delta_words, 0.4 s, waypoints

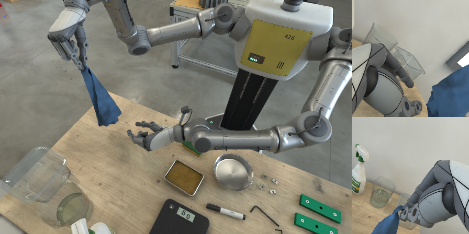R -273 368 459, 8 96 -28, -49 -21 -84, 0, tips 17 42 135, 18 54 135, 7 48 68, -11 47 60. L -143 589 386, -82 21 54, 56 5 83, 14, tips 15 -29 134, 16 -72 135, 7 -47 80, -11 -43 71. Camera 759, 1 80 60, 100 -1 0

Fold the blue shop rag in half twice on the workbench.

R right 0 open 1t505538481i507467481m500500500r500499500 L right 0 close 1t500500500i500500500m500500500r500500500
